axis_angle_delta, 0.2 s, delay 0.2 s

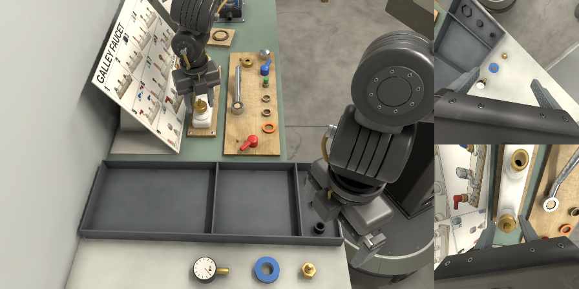R 635 -245 82, 1 -1 -100, -99 11 -1, 50. L 602 250 239, 0 0 -100, 0 100 0, 110. Camera 838 406 761, -22 -58 -78, -90 42 -7

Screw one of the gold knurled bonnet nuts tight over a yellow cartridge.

right position: -0.1 0.0 0.0; gripper: 4.2
left position: 0.0 0.0 0.0; rotation: -0.11 0.04 0.99 0.1
